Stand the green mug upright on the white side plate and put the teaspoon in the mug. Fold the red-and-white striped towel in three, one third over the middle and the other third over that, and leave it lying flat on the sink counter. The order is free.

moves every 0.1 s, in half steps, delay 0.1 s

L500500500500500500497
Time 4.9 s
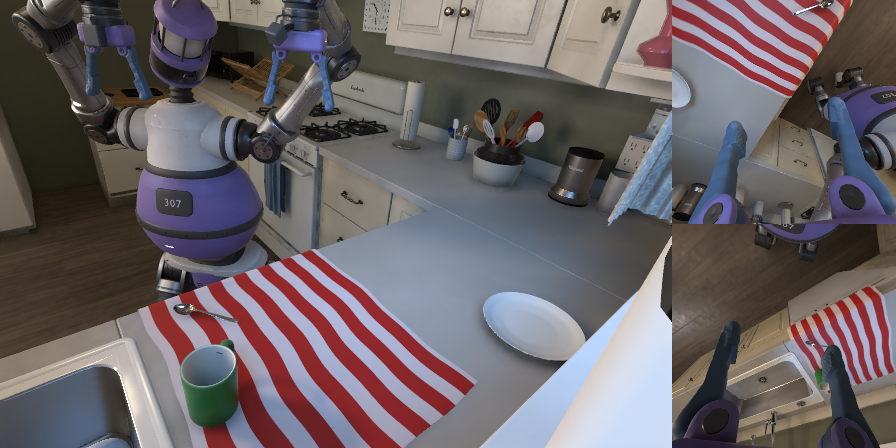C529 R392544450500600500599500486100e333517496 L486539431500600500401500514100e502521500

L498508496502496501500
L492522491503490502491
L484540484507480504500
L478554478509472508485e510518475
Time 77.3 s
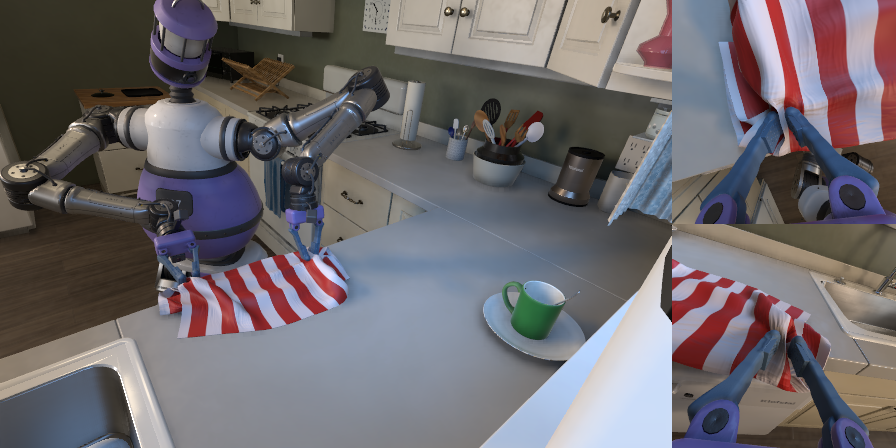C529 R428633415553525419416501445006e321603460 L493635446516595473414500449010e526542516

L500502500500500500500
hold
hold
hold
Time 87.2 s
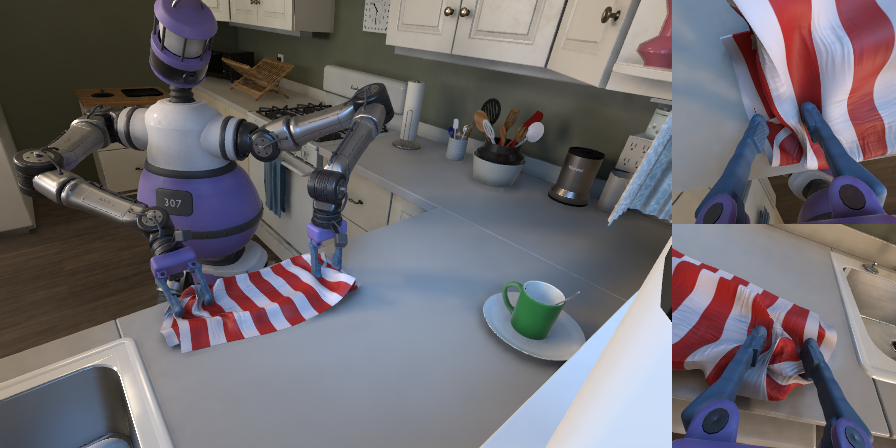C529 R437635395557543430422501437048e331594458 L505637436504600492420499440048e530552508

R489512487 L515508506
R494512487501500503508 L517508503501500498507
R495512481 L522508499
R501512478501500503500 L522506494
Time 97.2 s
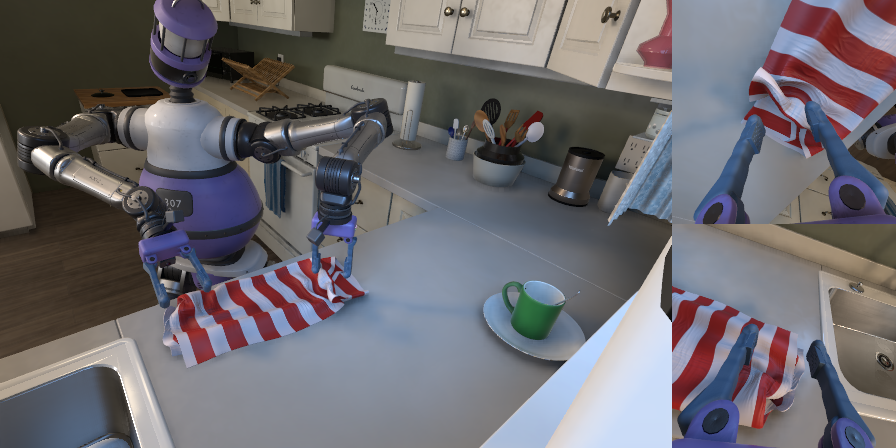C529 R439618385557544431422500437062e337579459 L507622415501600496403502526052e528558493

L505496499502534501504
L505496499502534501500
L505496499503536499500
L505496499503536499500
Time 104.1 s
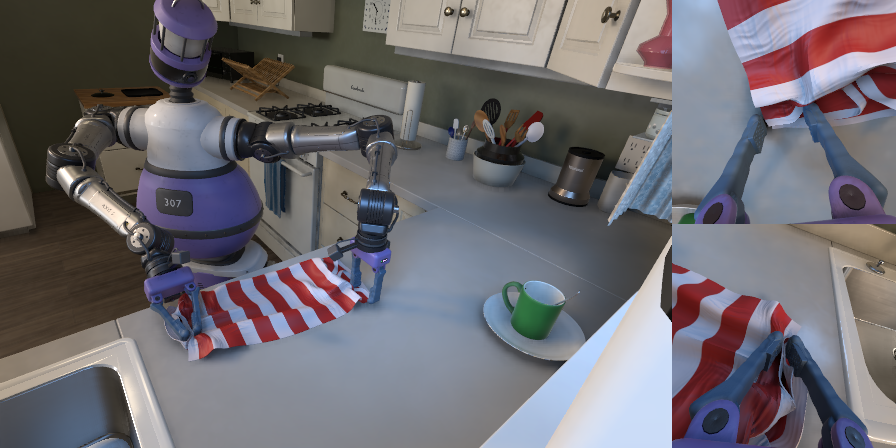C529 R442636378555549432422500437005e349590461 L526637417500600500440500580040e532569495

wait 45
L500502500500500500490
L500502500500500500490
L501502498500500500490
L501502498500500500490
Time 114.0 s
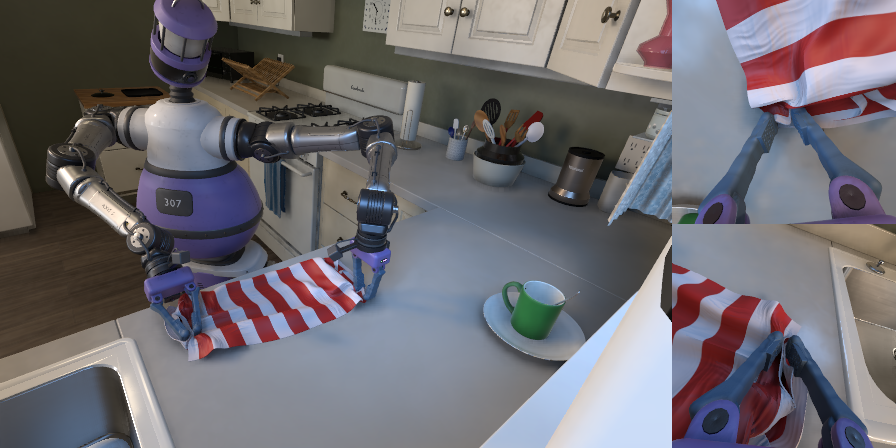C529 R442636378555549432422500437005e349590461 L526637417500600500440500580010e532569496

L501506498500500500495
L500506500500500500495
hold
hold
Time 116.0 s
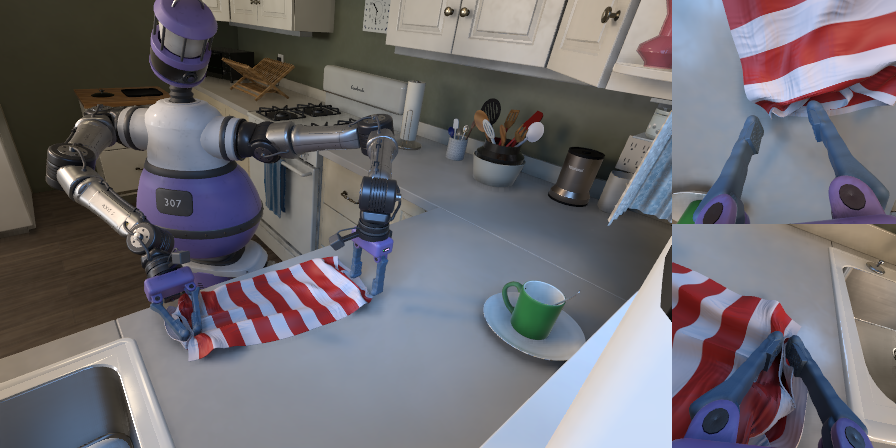C529 R442636378555549432422500437005e349590461 L526631417500600500440500580057e532568497

hold
hold
hold
L499510490500500500503
L496518484
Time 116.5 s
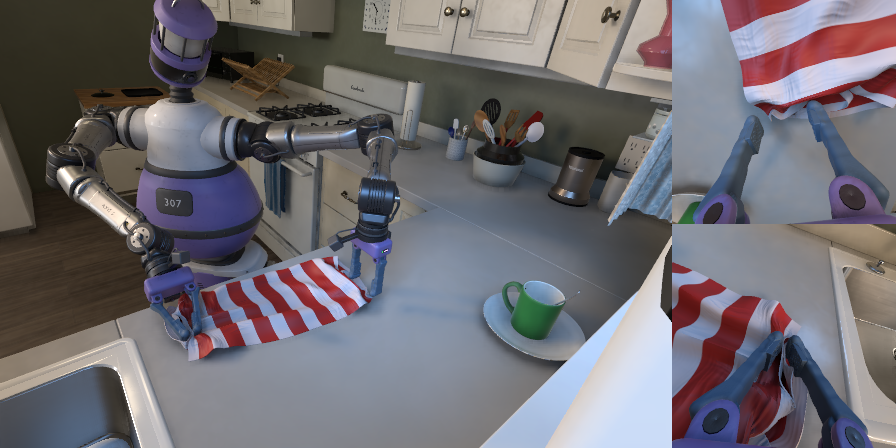C529 R442636378555549432422500437005e349590461 L525632417500600500440500580057e532567496

L497524489
L500528496
L501526498
L501518498500500500494
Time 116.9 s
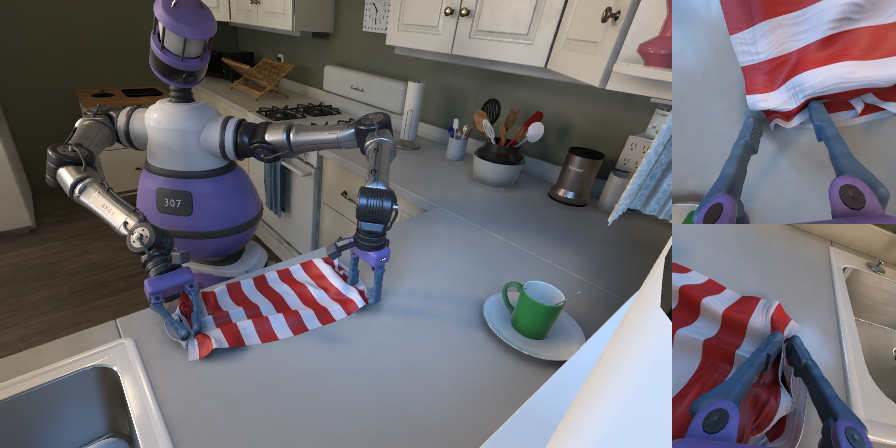C529 R442636378555549432422500437005e349590461 L525637415500600500440500580060e531567493

L500510500
L500510500500500500482
L498510503
L494510506500500500471
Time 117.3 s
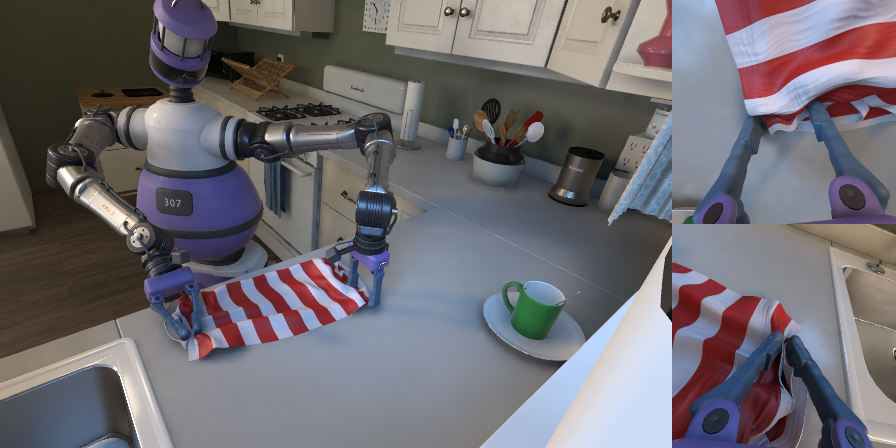C529 R442636378555549432422500437005e349590461 L525637415500600500440500580059e531567493

L495510509
L494510510500500500461
L495510509
L496508507498500499491
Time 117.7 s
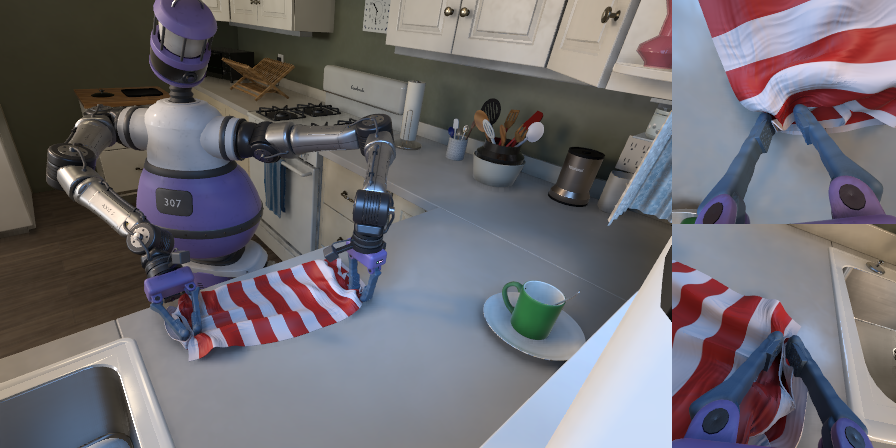C529 R442636378555549432422500437005e349590461 L523638417500600500440500580018e532569495

L495510509
L496510507500498500495
L495510509
L495510509
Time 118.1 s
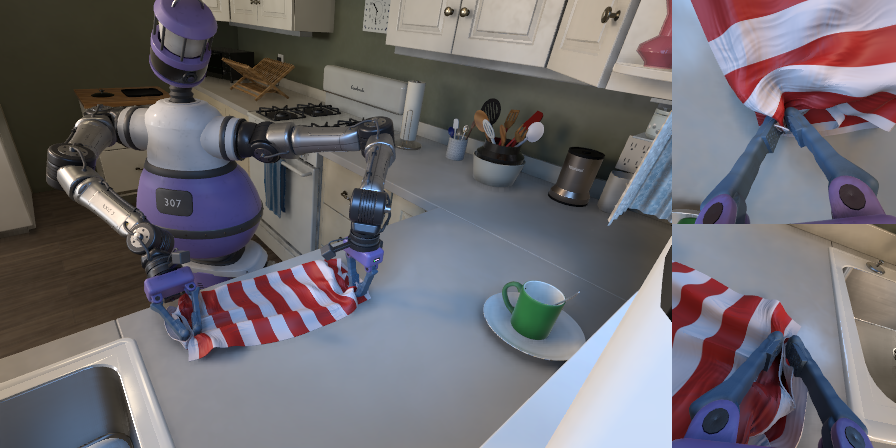C529 R442636378555549432422500437005e349590461 L522638419500600499440500580002e533571497

hold
hold
hold
L500496507
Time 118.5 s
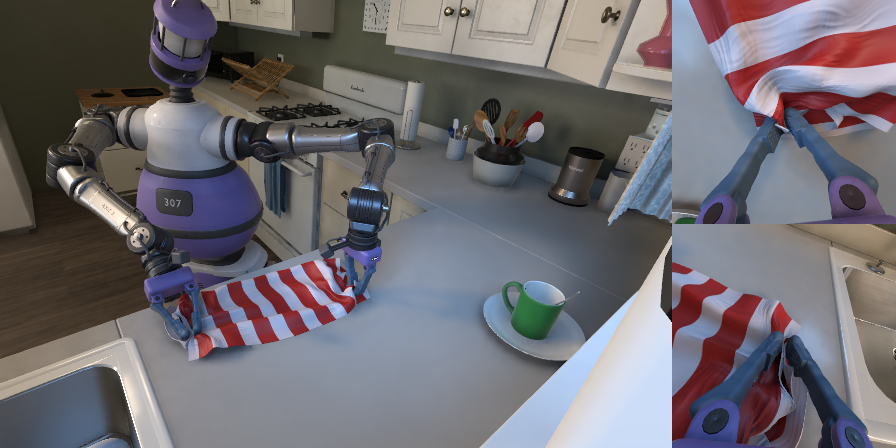C529 R442636378555549432422500437005e349590461 L521638419500600499440501580002e534571498

L499482513
L496476523
L493480533
L489492535
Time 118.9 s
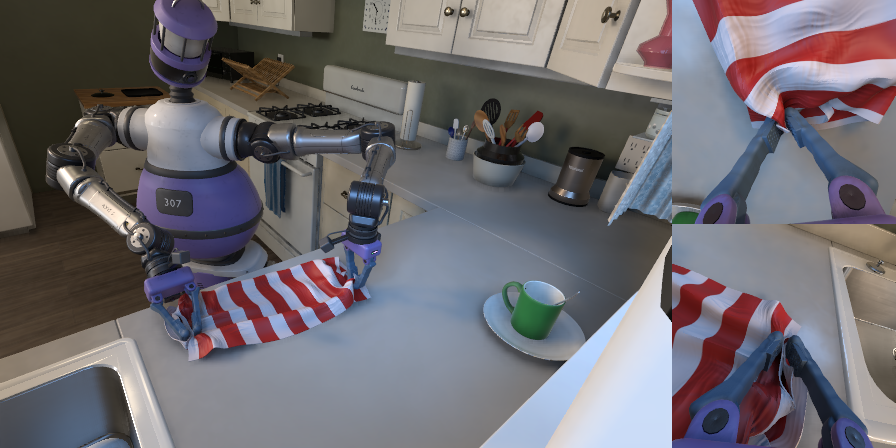C529 R442636378555549432422500437005e349590461 L521634424500600499440500580002e536579503

L489504531503500499509
L493512519
L498512508500500500525
L504506498
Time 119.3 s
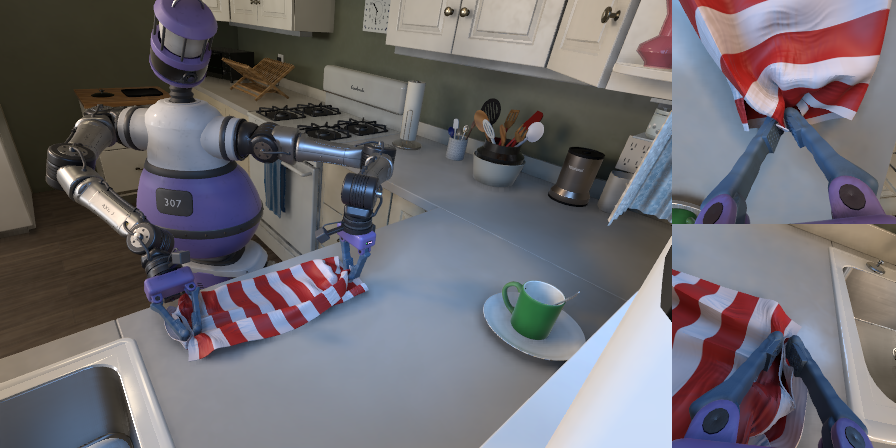C529 R442636378555549432422500437005e349590461 L519635429500600499440500580024e537591507

L508496491502500501518
L512484484
R502510501 L512478479500500500505
L512474475
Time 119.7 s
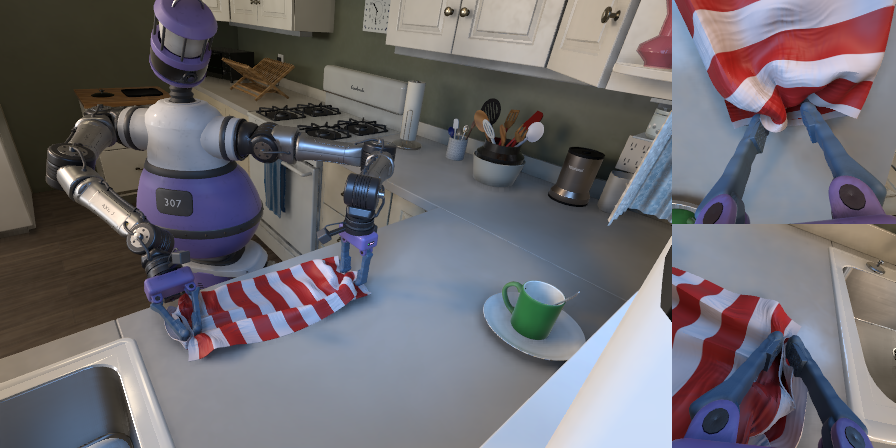C529 R442636378555549432422500437005e349590461 L520633427500600500440500580046e537582505

L513474473
L510484475
L506496482
L505500491
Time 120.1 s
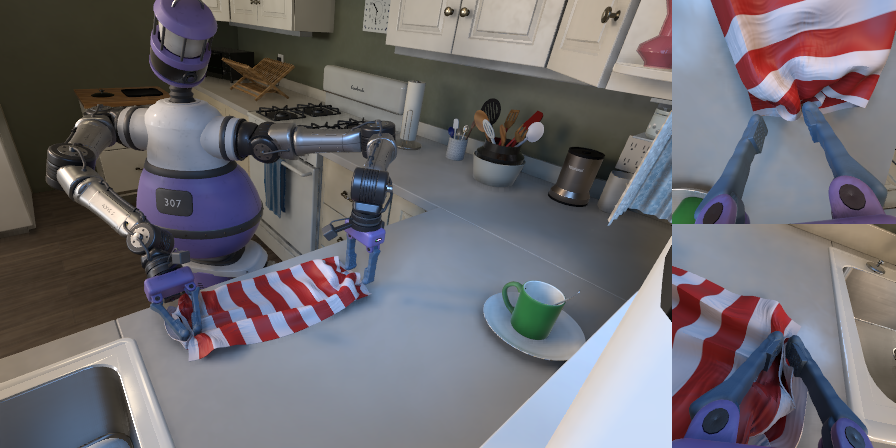C529 R442636378555549432422500437005e349590461 L523628422500600500440500580046e534571501

hold
L501502498
hold
L501502498500500500505
L502502497502500501500
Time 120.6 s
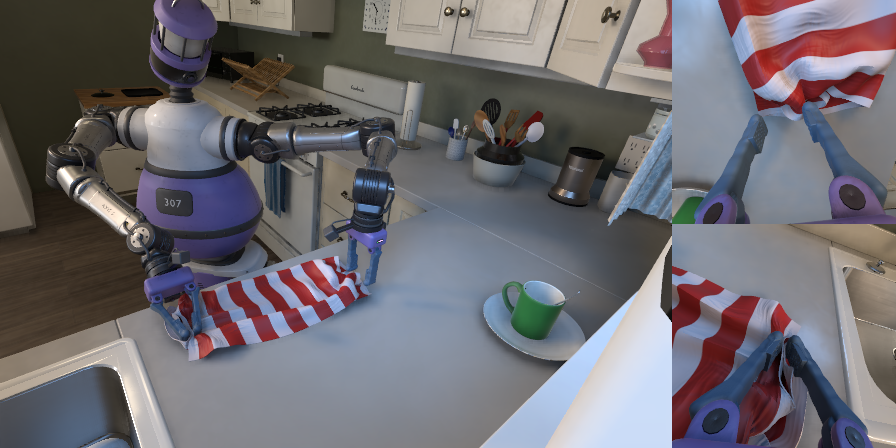C529 R442636378555549432422500437005e349590461 L523628421500600500440500580046e534571501

L504506493503500502517
L509508489503500502500
L511512485505500503500
L509520489
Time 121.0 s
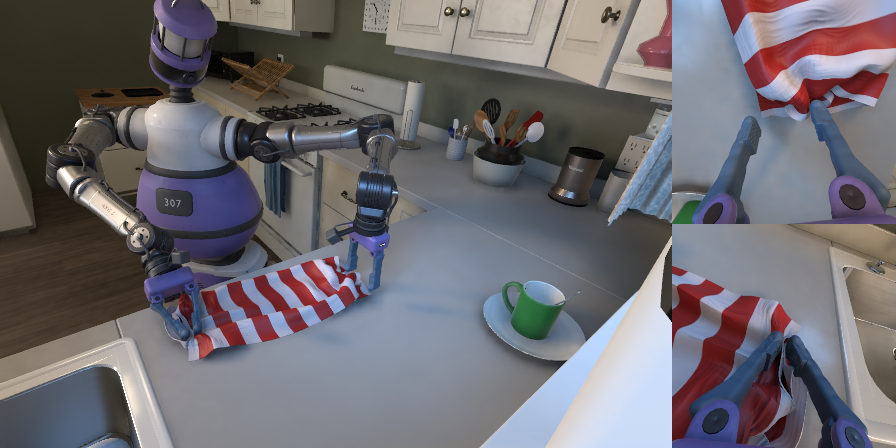C529 R442636378555549432422500437005e349590461 L525630419498600503440496580063e532567497

L504528493
L502532497
L501534498
L501526498
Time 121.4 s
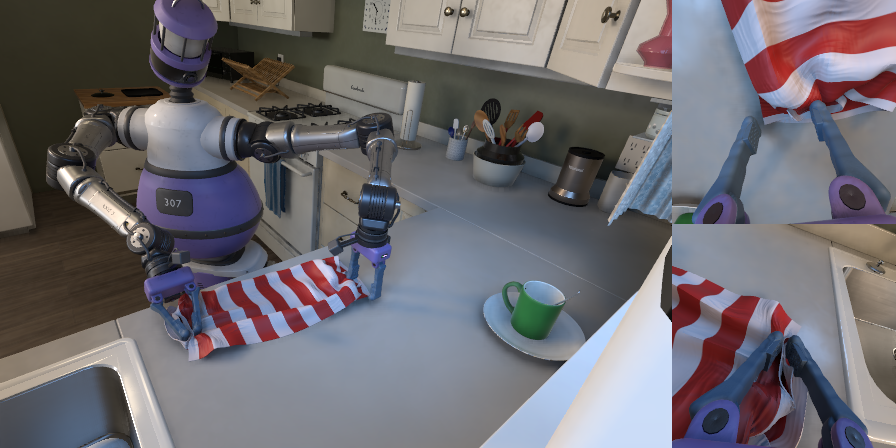C529 R442636378555549432422500437005e349590461 L525636419498600503440496580063e532568495

L501518498502500501495
L500510500
L499508502500500500482
L498508503
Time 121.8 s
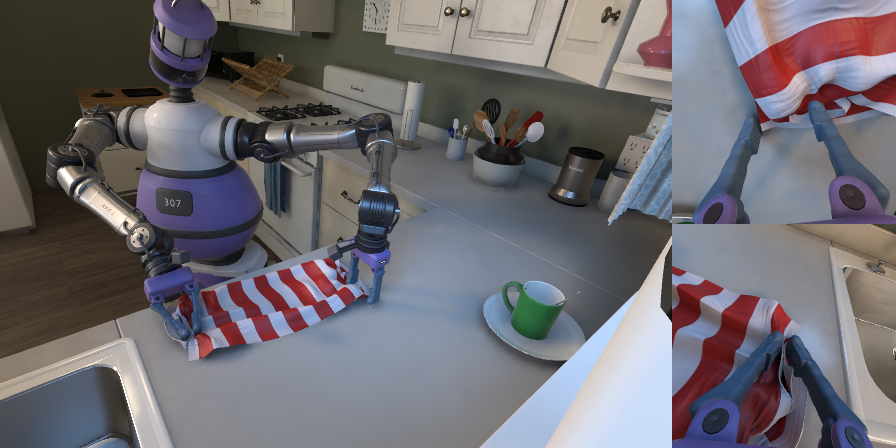C529 R442636378555549432422500437005e349590461 L525637419497600504440495580046e532568495

L497508505498500499490
L495508509498500499490
L495510509500500500490
L494510510500500500490
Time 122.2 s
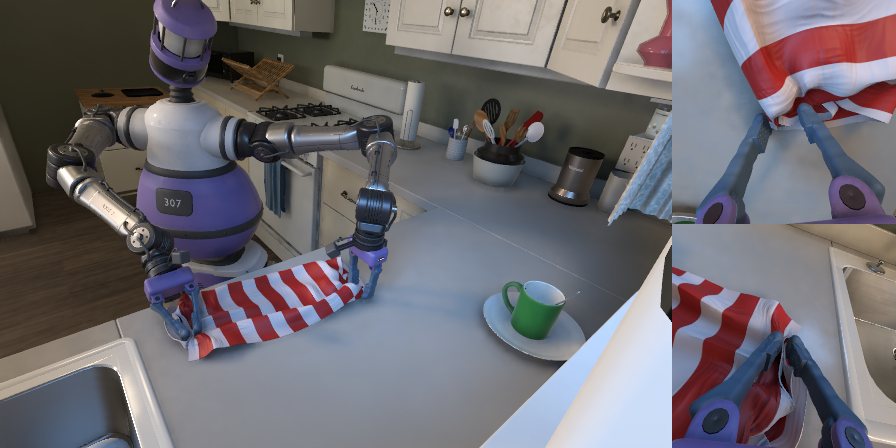C529 R442636378555549432422500437005e349590461 L523637421497600504440495580026e533570497

L495510509500500500490
L495512509500500500490
L495512509501500498492
L494512510503500499493
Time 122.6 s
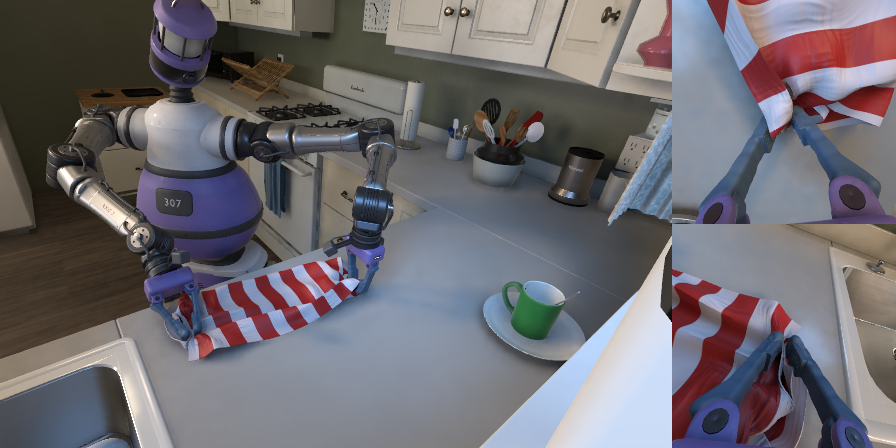C529 R442636378555549432422500437005e349590461 L522638423498600503440496580008e534572499

L495512509500500500500
hold
hold
L501514503
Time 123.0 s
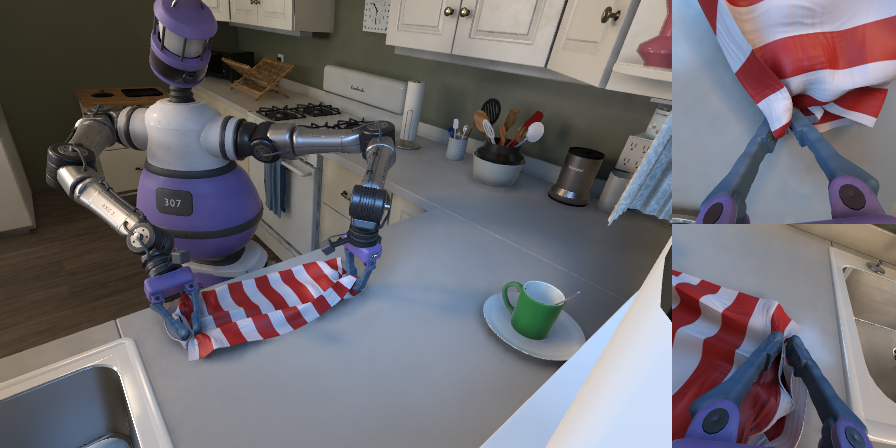C529 R442636378555549432422500437005e349590461 L521638423498600502440497580007e535573500

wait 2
R501502503498500499500 L500502504
R500492504496500495500 L499490506
R496470507491500492500 L496466507
R491446511485500487500 L492442509500500500495
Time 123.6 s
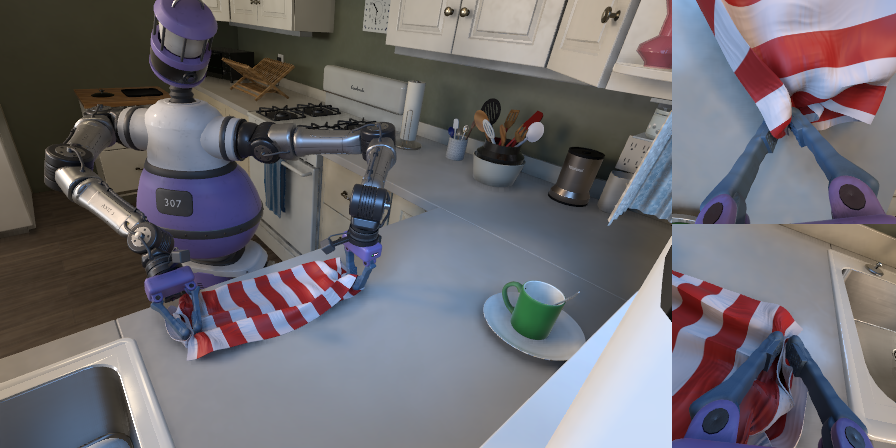C529 R442634378556546431422500437004e345590460 L521636424497600503440496580006e535574502

R487430518478500483500 L487426518498500499500
R485424521474500480500 L484418523498500496500
R483416525472500477500 L480414526498500496500e505516512
R480410526472500477500 L480414526498500496500e501502505
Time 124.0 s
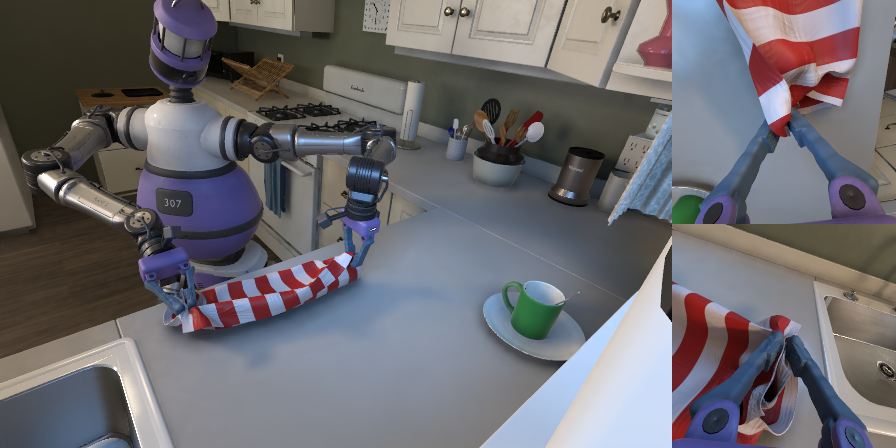C529 R439619383561526425422500437004e332596459 L518619428499600501440498580004e536577505

R478404526472500477500 L479412527
R477402528470500476500 L479406527500500500500
R478402529472500477500 L479404527
R479406527473500479500 L479408527e487424515
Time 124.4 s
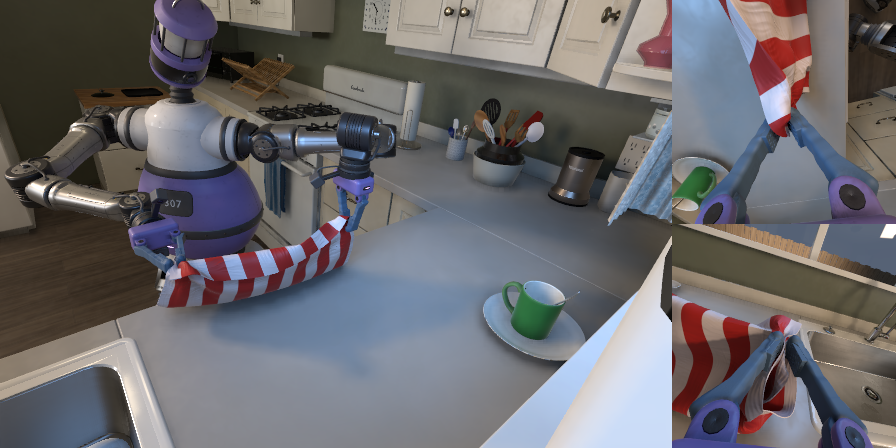C529 R434598389563498422422500437004e324603460 L513599434500600500440500580004e535571506

R483424522478500483500 L484426523e484422523
R488448516485500487500 L488446516e486442520
R496474507 L494474506e492472509
L500494500e496490502
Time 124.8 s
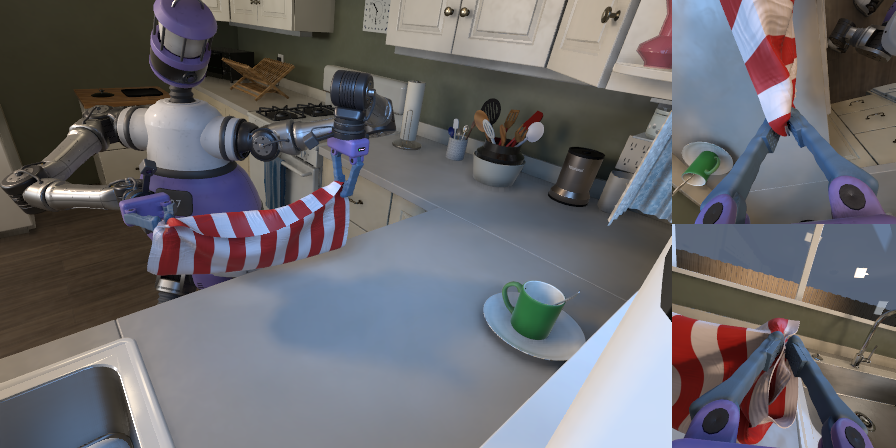C529 R431583393562481424422501437004e322606461 L510584439500600500440500580004e533558510

R500500500
R500500500498500499500
hold
hold
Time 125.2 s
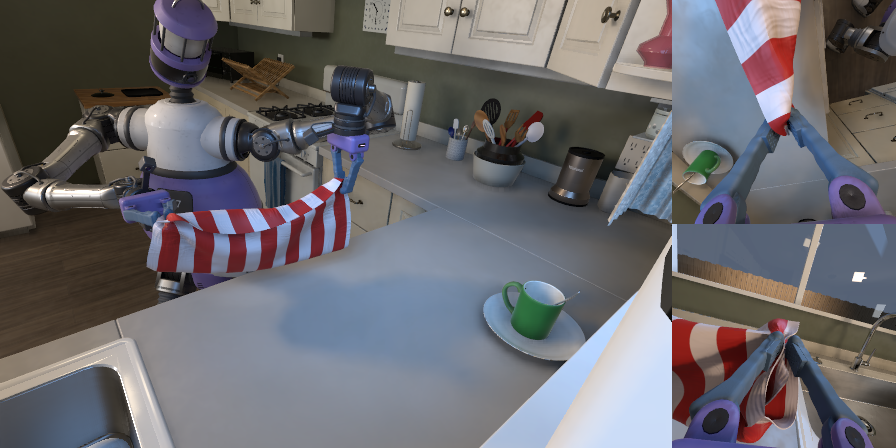C529 R431583393562480424422500437004e322607461 L510584439500600500440500580004e532558510

hold
hold
hold
hold
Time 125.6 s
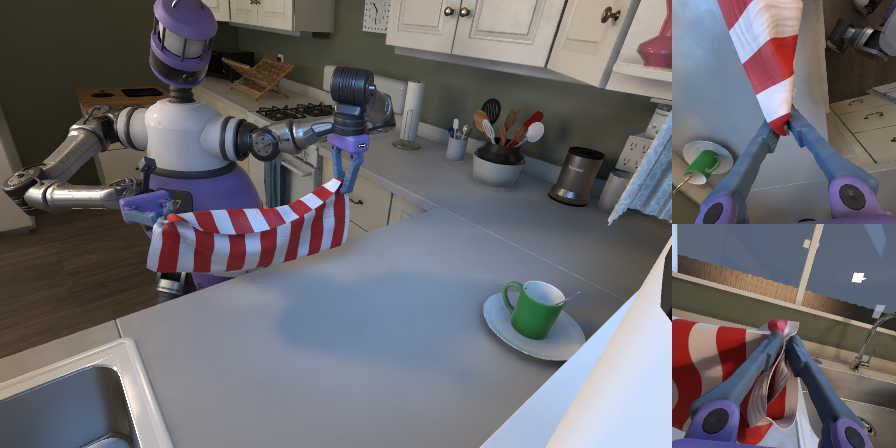C529 R431583393562480424422500437004e322607461 L510584438500600500440500580004e533558510

hold
hold
hold
hold
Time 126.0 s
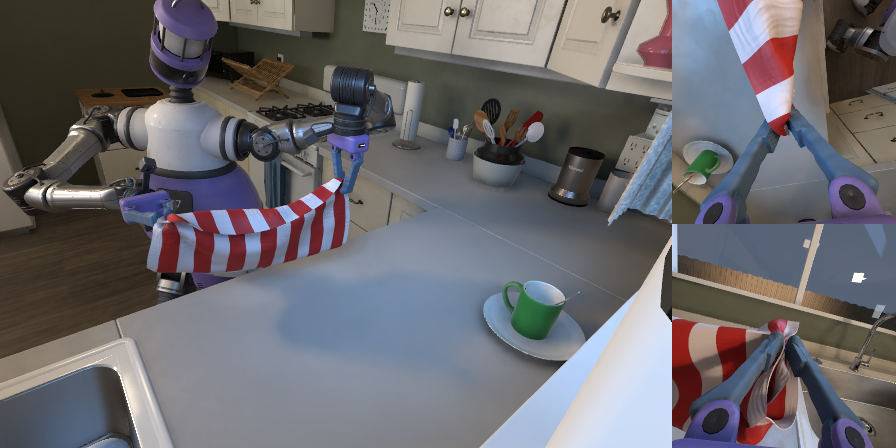C529 R431583393562480424422500437004e322607461 L510584438500600500440500580004e533558510

hold
hold
hold
R503442502 L497442498e471428511
R507382504 L493382496e432362518
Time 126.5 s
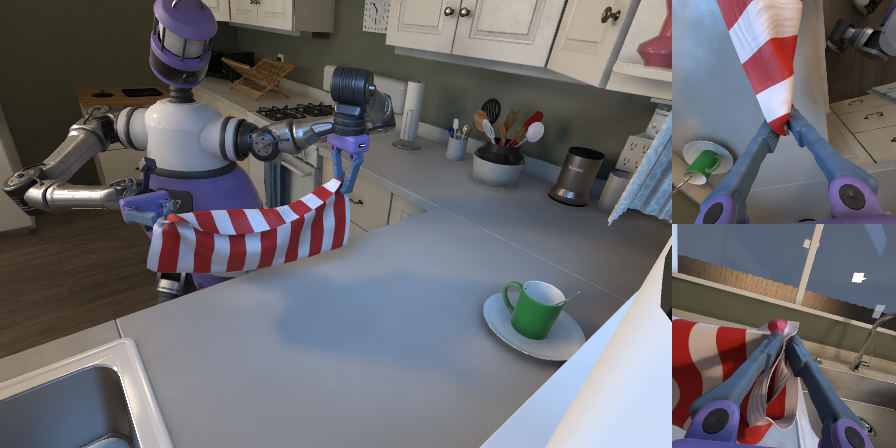C529 R431582393562480424422500437004e322603460 L510583438500600501440499580004e530552511

R503348506 L491348499e408352516
R501374503 L496372500e423400502
R503508499 L502508497e492488507
R501656498 L505658499e556568519
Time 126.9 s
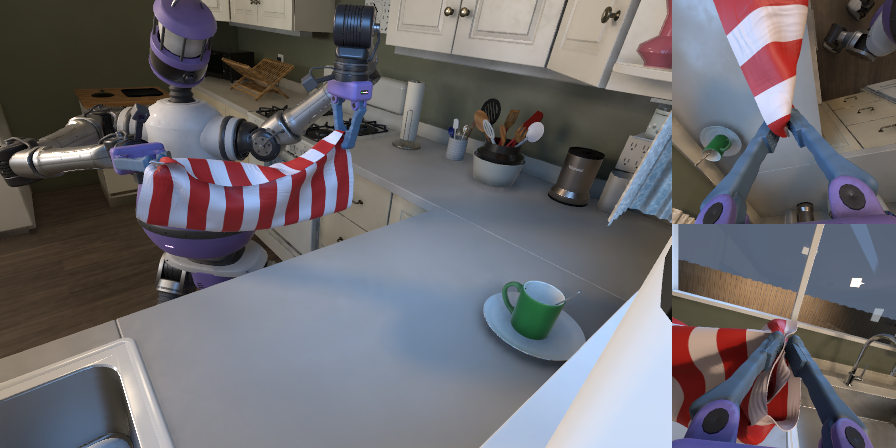C529 R431554394562479424422500437004e323588458 L509556438500600499440501580004e517532513

R502638497 L504640498e552564514
R503460499 L499458497e487482495
R497328505 L495324504e438424480
R495428509 L492426507e474470492
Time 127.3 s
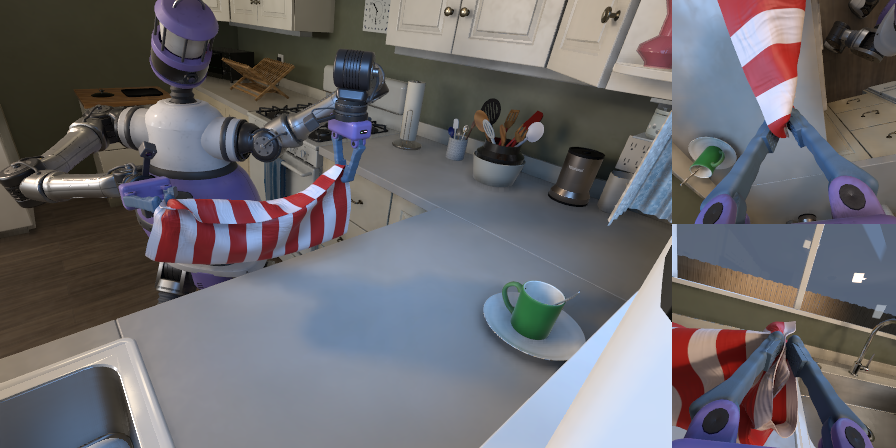C529 R432558394562479424422500437004e323587458 L509559438500600500440500580004e517531512

R500614500 L500616500e543552513
R506676490 L508676493e560578516
R505550499 L502548497
R496440507 L494434506
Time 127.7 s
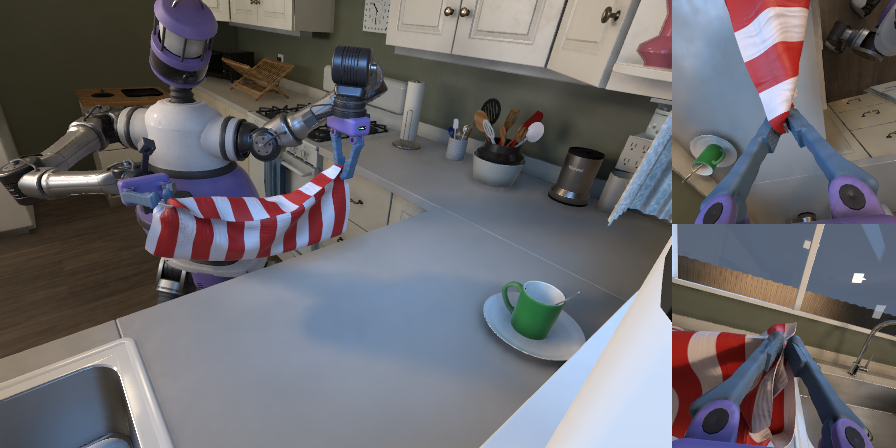C529 R432579393562481424422500437004e322602459 L510581437499600501440499580004e524540514

R494468506 L492462507
R499544497 L501542498
R501574491 L511574497
R494562494 L509560505
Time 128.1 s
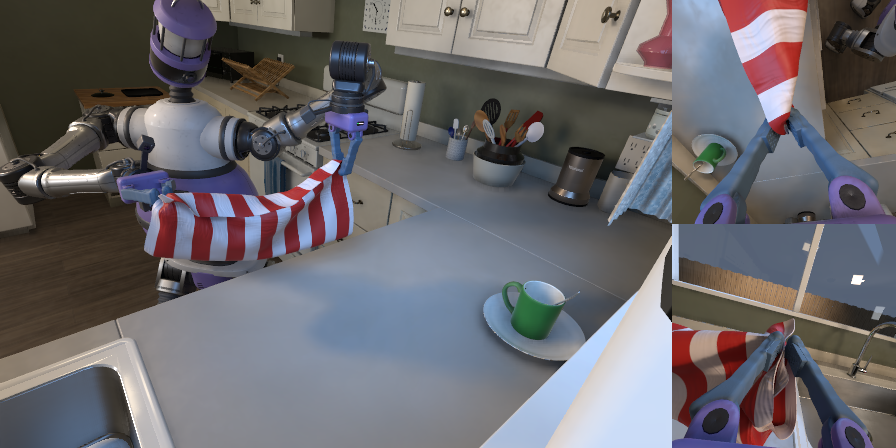C529 R432577394562480424422500437004e322603460 L510578438500600500440500580004e525542515

R493532500500500500500 L500530507
hold
hold
hold
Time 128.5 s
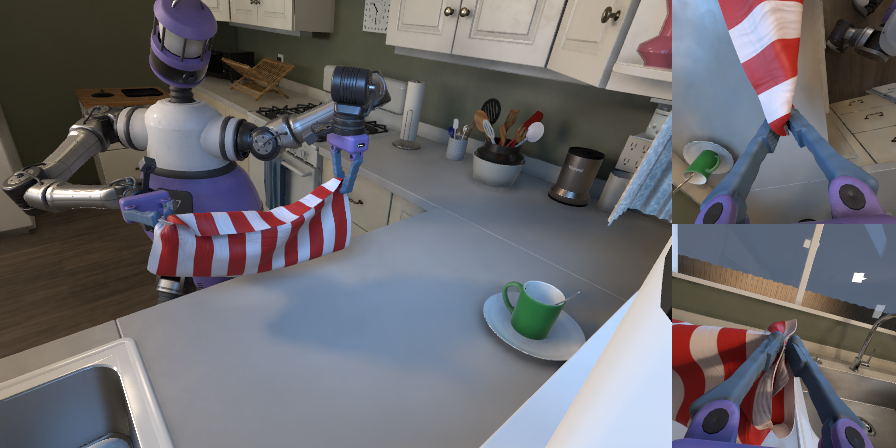C529 R431583393562480424422500437004e322607461 L510584438500600500440500580004e527544515

hold
hold
L502498501
hold
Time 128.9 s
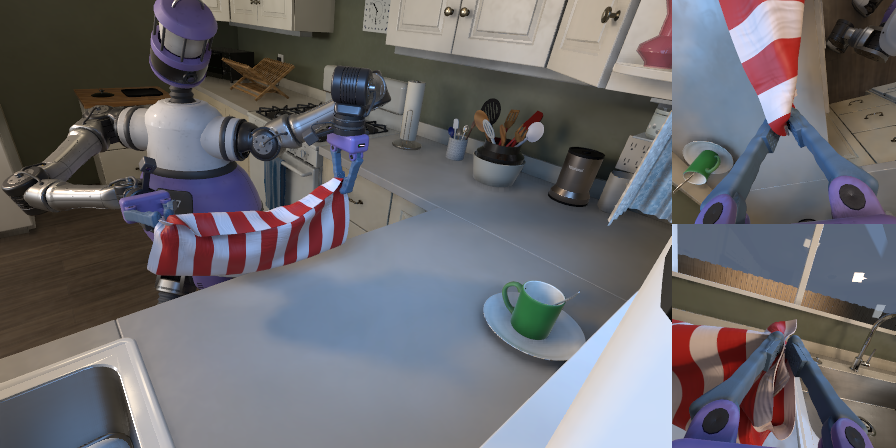C529 R431583393562480424422500437004e322607461 L510584439500600500440500580004e527544515

hold
hold
hold
hold
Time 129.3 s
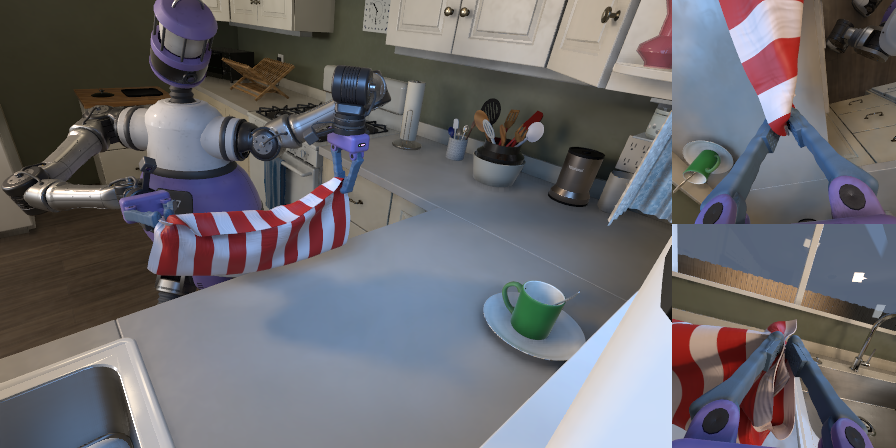C529 R431583393562480424422500437004e322607461 L510584439500600500440500580004e527544515

hold
hold
hold
hold
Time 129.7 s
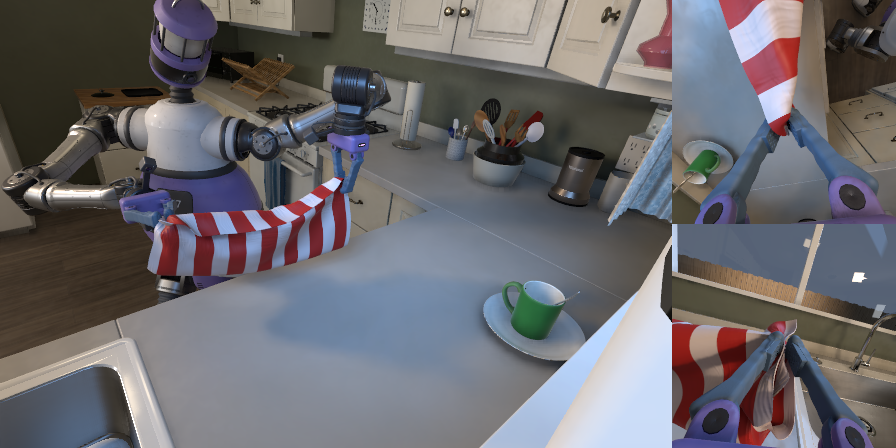C529 R431583393562480424422500437004e322607461 L510584439500600500440500580004e527544515

hold
hold
R489510512502500501500 L498506503
R477522524 L493516508e502502508
R469536533502500504500 L489532512
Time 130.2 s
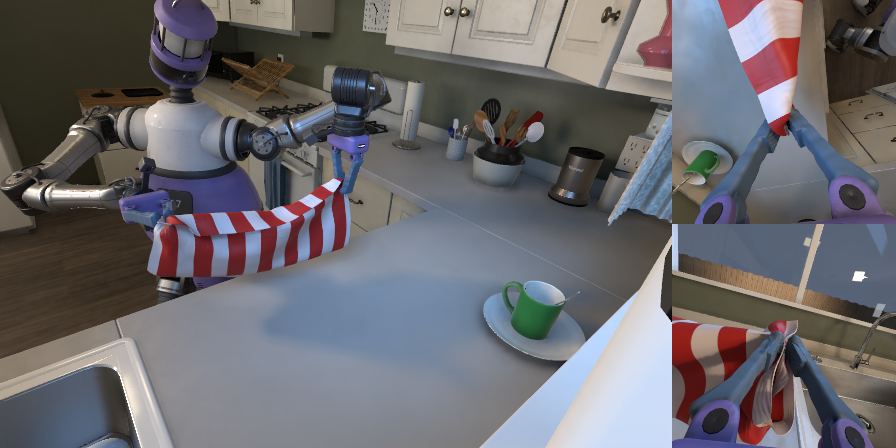C529 R428585396562481424422500437004e319608461 L510586439500600500440500580004e527545516

R469548533506500506500 L490548510
R486558513511500509500 L501560498
R507560488513500510500 L514564483
R522564471515500511500 L522564471
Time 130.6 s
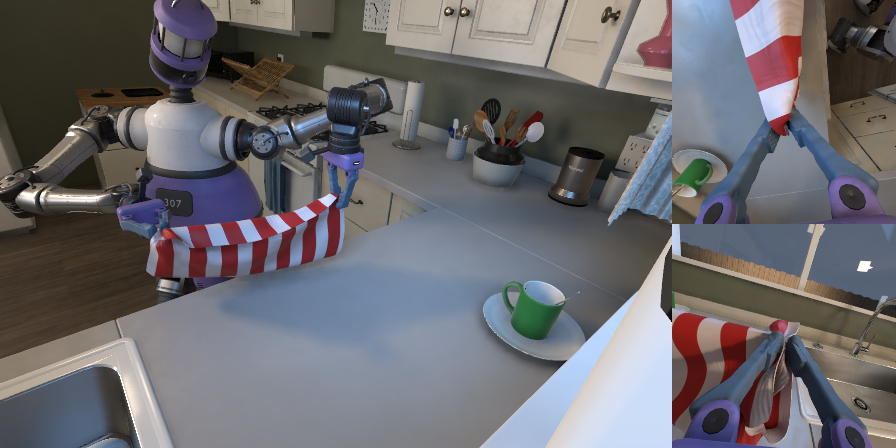C529 R425597399563490423422500437004e314610463 L510598439500600500440500580004e530551516

R526564467515500513500 L525562466
R528560463517500514500 L528560463
R529558461519500515500 L530560460e504518470
R530560460520500516500 L530560460e500514468
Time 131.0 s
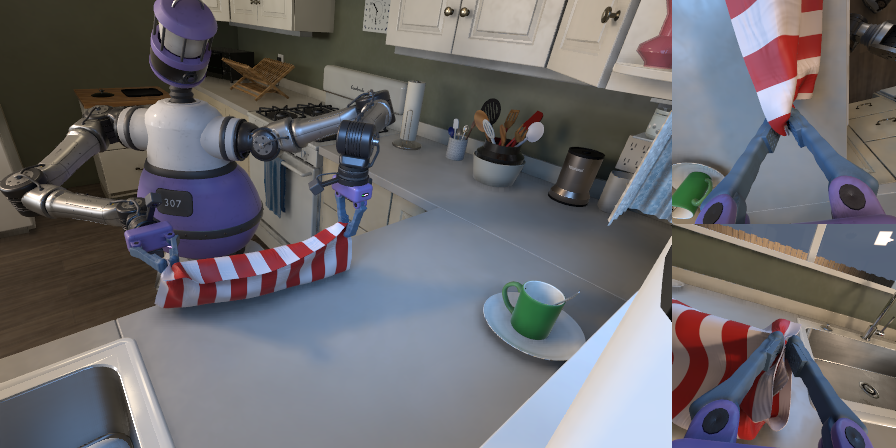C529 R432611391563506423422500437004e321606461 L516611431500600501440499580004e532556509

R529560459520500516500 L529558459
R530558460520500516500 L529554461
R529556461519500515500 L529552461
R527554465517500514500 L527552462
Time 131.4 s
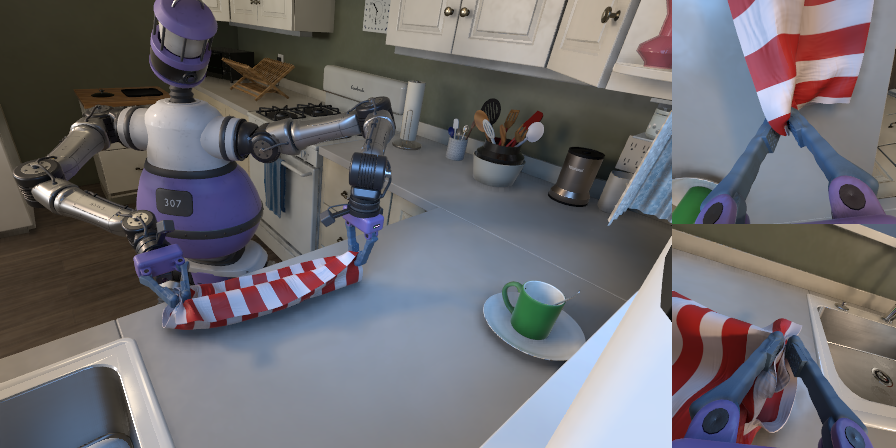C529 R438624382561525425422500437004e334599459 L522624422500600501440499580004e531559501

R525552466518500513500 L526550464
R522542471515500511500 L522544471
R516534480511500509500 L516540480
R510522487508500507500 L509530484
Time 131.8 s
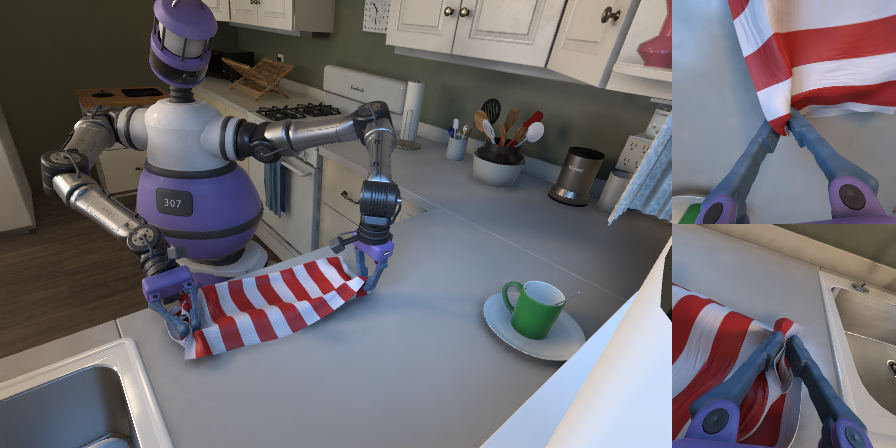C529 R443633375559538428423500437004e348593461 L527634416500600501440500580004e529561494

R504510493 L505522491
R501506498 L504514498
hold
hold
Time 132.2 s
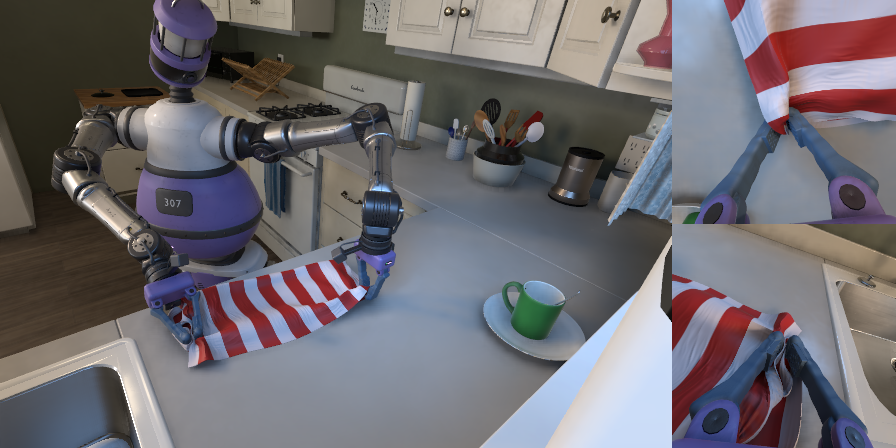C529 R444635374558539429423500437004e351592462 L528637415500600500440500580004e529561492

hold
L500502500
R500502500502500501510 L500502500500500500510
R496502500 L503500499
R493500500503500502522 L505498496500500500524
